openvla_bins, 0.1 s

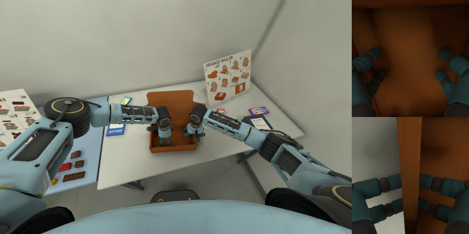R 102 114 706, 1 59 81, -100 7 -4, 3, tips 19 -9 105, 19 10 106, -19 10 106, -19 -10 105. L -58 126 697, 0 59 81, -3 -81 59, 78, tips 19 48 131, 19 -47 131, -19 -46 131, -19 47 131. Base. Head -4 54. Camera 652, 0 -59 -81

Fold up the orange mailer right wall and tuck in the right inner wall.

128 127 126 128 128 128 0 128 128 128 128 128 128 128 128 128 128 128 128 128 128 128 128 128 128 178 128 128 128 128 128 128 128 128 128 128 128 128 128 128 128 128 128
